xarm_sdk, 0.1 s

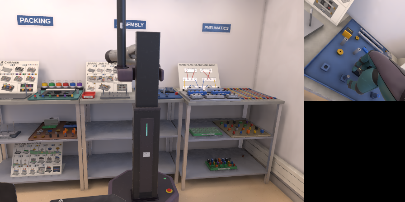R 402 -103 70, 0 0 -100, 100 0 0, 14, tips 15 27 124, 15 67 125, 6 43 74, -10 40 66, -21 39 60. Base. Camera -1489 186 472, 96 -15 -25, -15 -99 3
arm.set_servo_cartesian([402.0, -103.1, 70.0, 180.0, 0.1, 90.2])
arm.set_gripper_position(120)
arm.move_thumb(15.1, 26.7, 124.2)
arm.move_index(15.4, 67.0, 125.3)
arm.move_middle(6.3, 43.4, 74.4)
arm.move_ring(-9.9, 40.0, 66.0)
arm.move_little(-20.9, 38.7, 59.6)
base.move(0.0, 0.0, 0.0)

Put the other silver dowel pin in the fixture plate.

arm.set_servo_cartesian([402.9, -103.2, 54.4, 180.0, 0.1, 90.2])
arm.set_gripper_position(117)
arm.move_thumb(15.3, 26.7, 124.2)
arm.move_index(15.3, 67.0, 125.3)
arm.move_middle(6.3, 43.5, 73.7)
arm.move_ring(-10.0, 40.2, 65.2)
arm.move_little(-20.6, 38.6, 59.7)
